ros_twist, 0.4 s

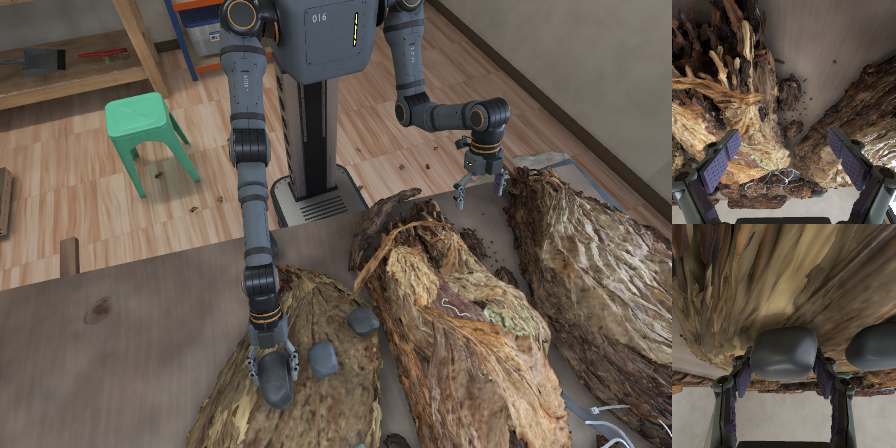R 771 -400 56, 62 -16 -77, 25 97 0, 68. L 591 216 161, 37 0 -93, 0 100 0, 106. Camera 955 -349 896, -50 22 -84, 39 92 2

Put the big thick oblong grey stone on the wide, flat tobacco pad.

right_twist: {linear: {x: 0.001, y: 0.000, z: -0.001}, angular: {x: 0.00, y: 0.00, z: 0.00}}
right_gripper: {position: 0.086}
left_twist: {linear: {x: 0.000, y: 0.000, z: 0.000}, angular: {x: 0.00, y: 0.00, z: 0.00}}
left_gripper: {position: 0.106}
